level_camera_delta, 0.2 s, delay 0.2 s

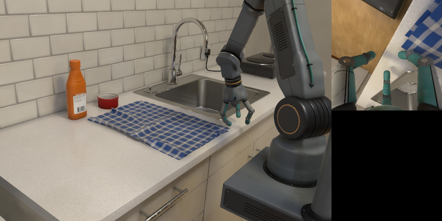R 305 470 1165, 26 96 9, -72 13 68, 59, tips 0 -38 146, 33 19 146, -32 18 146. Camera 1412, 2 36 93, 100 -5 0

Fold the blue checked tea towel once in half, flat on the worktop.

R469493504517521507497t500502501i499499501m500499501
